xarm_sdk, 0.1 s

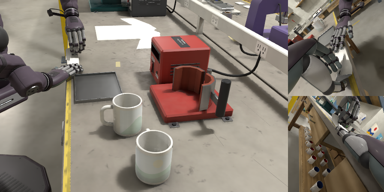R 343 270 811, -9 46 -88, -24 85 47, 32, tips 61 118 83, 27 159 110, 4 171 116, -18 162 111, -41 136 96. L 238 442 908, 17 -13 -98, -76 62 -21, 29, tips 15 -13 140, 21 -57 141, 4 -56 140, -12 -56 136, -27 -65 121. Camera 1119 -381 1366, -45 74 -50, 84 54 3
right.set_servo_cartesian([343.5, 270.2, 811.3, 152.0, 2.3, -165.2])
right.set_gripper_position(239)
right.move_thumb(61.2, 118.1, 82.9)
right.move_index(26.8, 159.5, 110.0)
right.move_middle(4.3, 170.8, 115.9)
right.move_ring(-18.2, 161.6, 110.7)
right.move_little(-41.2, 135.8, 95.7)
left.set_servo_cartesian([238.2, 442.3, 907.8, -167.8, 0.4, -128.9])
left.set_gripper_position(215)
left.move_thumb(14.7, -12.6, 140.0)
left.move_index(20.6, -57.4, 141.0)
left.move_middle(4.0, -55.6, 140.2)
left.move_ring(-12.4, -56.2, 135.6)
left.move_little(-27.3, -65.5, 121.1)

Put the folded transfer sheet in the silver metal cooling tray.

right.set_servo_cartesian([343.5, 268.9, 806.3, 153.7, 2.2, -165.1])
right.set_gripper_position(127)
right.move_index(26.2, 148.2, 121.5)
right.move_middle(4.3, 171.3, 115.5)
right.move_ring(-18.1, 161.4, 110.9)
right.move_little(-41.2, 135.7, 95.9)
left.set_servo_cartesian([239.1, 441.6, 911.2, -164.3, 0.4, -130.4])
left.set_gripper_position(212)
left.move_thumb(14.8, -12.2, 140.1)
left.move_index(20.6, -57.2, 140.9)
left.move_middle(4.0, -55.4, 140.1)
left.move_ring(-12.4, -56.1, 135.6)
